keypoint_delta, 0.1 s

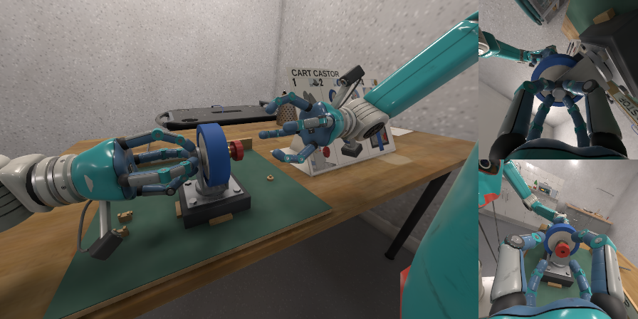R 61 72 257, -92 0 -40, -36 41 84, 56, tips 0 -35 123, 35 0 123, 0 35 123, -35 0 123. L -78 105 220, 92 -1 40, 3 100 -5, 22, tips 0 18 123, 17 0 123, 0 -17 124, -19 0 123. Base. Head -41 26. Camera 227, 0 43 90, 100 0 0

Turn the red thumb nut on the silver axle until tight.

R500500500503496495498499502t500500500i500500500m500500500r500500500 L492500497500517500499482502t500508500i510500500m500490500r491500500 B500500500
